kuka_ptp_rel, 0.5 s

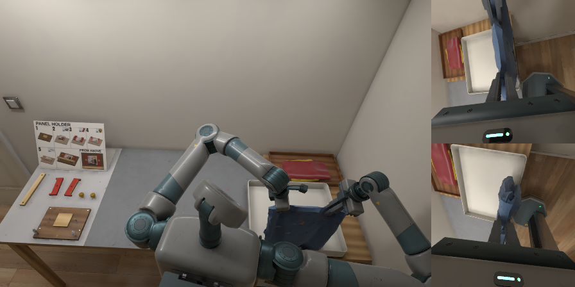R joints 76 91 -48 128 -63 95 -60, 378 -414 358, 11 31 -95, -97 -19 -17, 10. L joints 103 -13 -75 113 -96 91 47, 347 -251 360, 23 -30 -92, -96 -19 -18, 11. Torso joints 741. Base. Camera -335 -104 1349, 69 16 -70, 24 -97 2

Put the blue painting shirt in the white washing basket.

R: PTP_REL {A1 -1.54, A2 -3.92, A3 -1.06, A4 -2.53, A5 -2.94, A6 0.50, A7 0.44}
R: GRIP(5.2)
L: PTP_REL {A1 -2.15, A2 2.12, A3 -1.50, A4 -0.99, A5 -1.07, A6 -1.34, A7 -3.15}
L: GRIP(5.1)
